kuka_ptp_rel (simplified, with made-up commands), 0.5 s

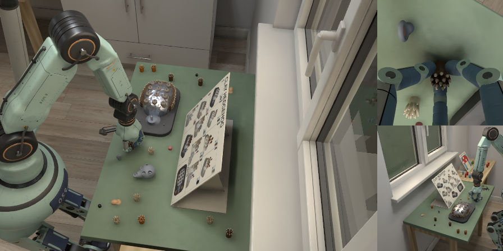R joints -39 26 134 -29 14 -19, 236 222 22, 0 0 -100, 8 100 0, 13, tips 0 -15 146, 13 8 147, -12 7 146. Torso joints 205. Base. Camera 545 -599 1210, -7 62 -78, 99 14 2

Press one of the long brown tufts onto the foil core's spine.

PTP_REL {A1 -2.05, A2 -7.84, A3 -1.29, A4 10.55, A5 8.75, A6 -9.11}
GRIP(0.0)
